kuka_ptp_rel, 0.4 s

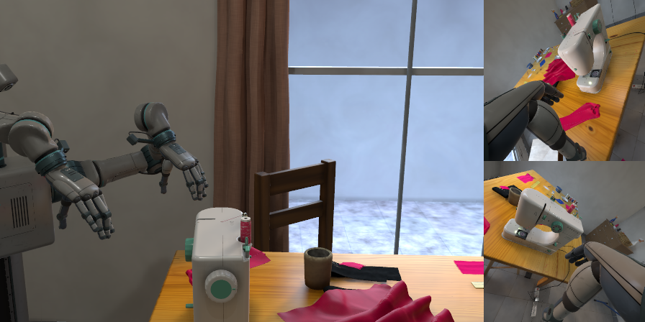R joints 158 -1 24 75 11 -56 8, 598 0 1029, 0 0 -100, 88 48 0, 93, tips 15 -10 122, 21 103 119, 4 105 123, -13 105 119, -28 101 98. L joints 132 87 86 120 -55 -120 85, 443 348 989, 1 0 -100, -97 -26 -1, 93, tips 15 10 122, 21 -103 119, 4 -105 123, -13 -105 120, -28 -101 98. Torso joints 611. Camera 1686 -515 1488, -73 63 -26, 66 75 0

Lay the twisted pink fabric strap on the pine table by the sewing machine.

R: PTP_REL {A1 0.05, A2 0.01, A3 0.00, A4 0.06, A5 0.00, A6 0.02, A7 -0.01}
L: PTP_REL {A1 0.39, A2 -0.05, A3 0.25, A4 0.06, A5 0.82, A6 -0.83, A7 0.54}
